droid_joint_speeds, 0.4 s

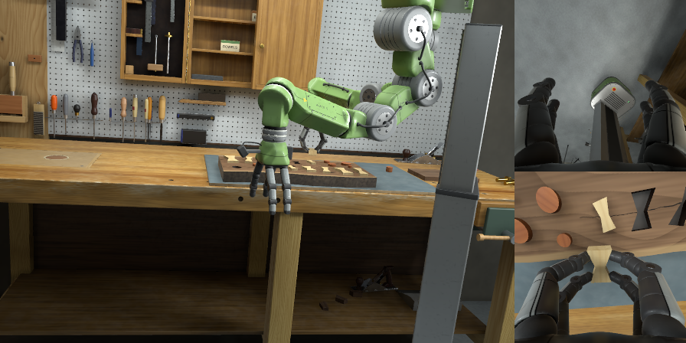R joints 30 -13 77 33 39 -119 -15, 460 -422 969, 0 -2 -100, 91 41 -1, 22, tips 18 -20 146, 18 19 146, -18 21 146, -18 -19 146. L joints 51 -29 72 63 51 -136 131, 311 479 983, -1 0 -100, 65 -76 0, 126, tips 18 74 147, 18 -74 147, -18 -74 147, -18 74 147. Torso joints 840. Base. Camera -87 1599 1315, 35 -91 -22, -92 -38 8

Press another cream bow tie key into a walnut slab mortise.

[-0.47, -0.11, 0.06, 0.01, -0.03, 0.05, 0.21, 0.94, 0.000, 0.000, 0.000, 0.000, 0.000, 0.000, 0.000, 0.000, 0.000, 0.000, 0.000, 0.000, 0.00, 0.00, 0.00, 0.00, 0.00, 0.00, 0.00, 0.00, 0.000, 0.000, 0.000, 0.000, 0.000, 0.000, 0.000, 0.000, 0.000, 0.000, 0.000, 0.000, 0.000, 0.000, 0.000, 0.000]
